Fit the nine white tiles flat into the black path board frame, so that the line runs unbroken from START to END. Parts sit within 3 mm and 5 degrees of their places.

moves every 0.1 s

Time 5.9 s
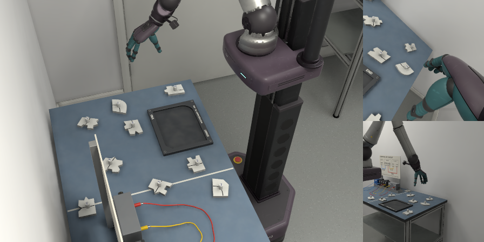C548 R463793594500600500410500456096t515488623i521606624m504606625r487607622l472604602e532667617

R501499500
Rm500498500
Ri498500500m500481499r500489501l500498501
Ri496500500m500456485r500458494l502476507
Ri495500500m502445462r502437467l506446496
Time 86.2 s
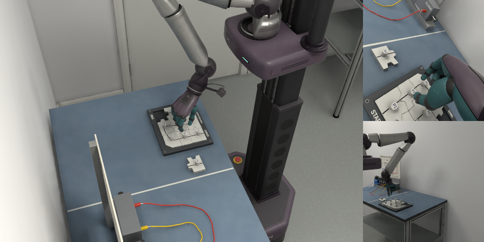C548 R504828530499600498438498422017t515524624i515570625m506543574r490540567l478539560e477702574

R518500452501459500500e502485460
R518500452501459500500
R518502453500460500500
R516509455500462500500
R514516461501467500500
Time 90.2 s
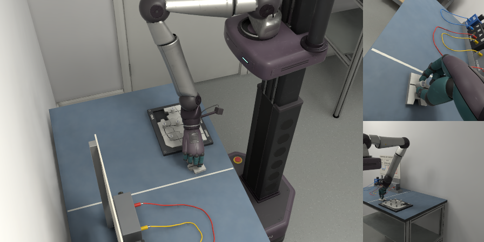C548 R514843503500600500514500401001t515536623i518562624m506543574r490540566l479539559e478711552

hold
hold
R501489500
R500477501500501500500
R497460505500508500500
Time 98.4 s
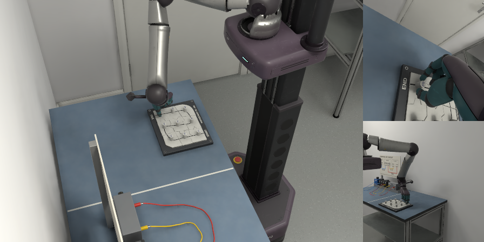C548 R477840563506600499502501600007t514533623i518566624m506543574r490540566l479539559e480725594

R500456495t500492501i499502501
R500441490t501492501i498501501
R500434482i498501501e501459503
R501438477t501496500i499501500e501464498
R501452478t500498500i499501500e501476497
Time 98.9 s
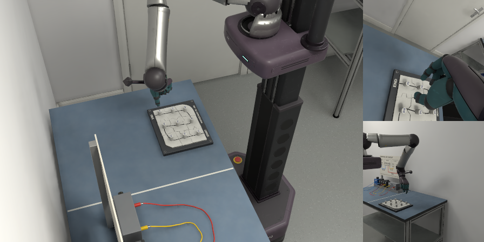C548 R476816557505600499502501600016t515525624i516569625m506543574r490540566l479539559e481709596

R501468483i499501500e500484494
R501483490
R500492495
hold
hold
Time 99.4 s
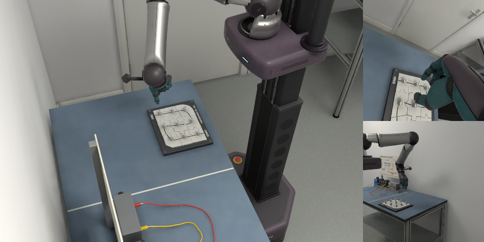C548 R476810553506600499502501600017t515524624i515569625m506543574r490540566l479539559e481705594

hold
hold
hold
hold
hold
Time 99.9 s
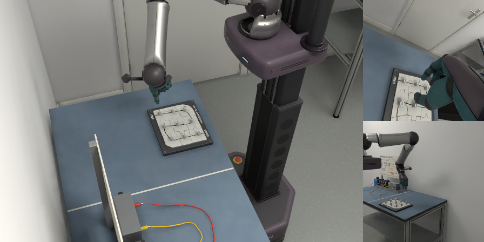C548 R476810553506600499502501600017t515524624i515569625m506543574r490540566l479539559e481705594

hold
hold
hold
hold
hold
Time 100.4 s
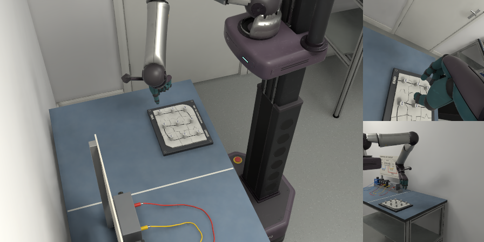C548 R476810553506600499502501600017t515524624i515569625m506543574r490540566l479539559e481705594

done
